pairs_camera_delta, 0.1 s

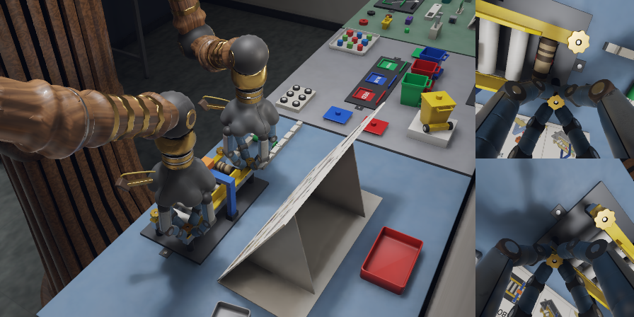R -106 142 1009, 3 77 63, 53 -55 64, 19, tips 0 -20 178, 19 -1 178, 1 19 178, -19 1 178. L 31 3 1172, 3 77 63, -50 -54 68, 19, tips 0 21 179, 19 4 179, -1 -18 178, -19 -5 178. Base. Camera 827, -3 -77 -63

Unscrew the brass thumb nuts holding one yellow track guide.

R: position x=+0 y=+0 z=+0 rotation rx=-0.6 ry=-18.2 rz=-14.9 grip=-15 thumb thumb_x=+0 thumb_y=+12 thumb_z=-7 index index_x=-16 index_y=-5 index_z=-9 middle middle_x=-3 middle_y=-13 middle_z=-7 ring ring_x=+15 ring_y=-1 ring_z=-9 | L: position x=-1 y=+0 z=+1 rotation rx=-0.6 ry=-18.2 rz=-14.9 grip=-15 thumb thumb_x=+0 thumb_y=-14 thumb_z=-7 index index_x=-19 index_y=-10 index_z=-11 middle middle_x=+2 middle_y=+13 middle_z=-8 ring ring_x=+16 ring_y=+14 ring_z=-10 | base forward=+0 left=+0 turn_left=+0.0
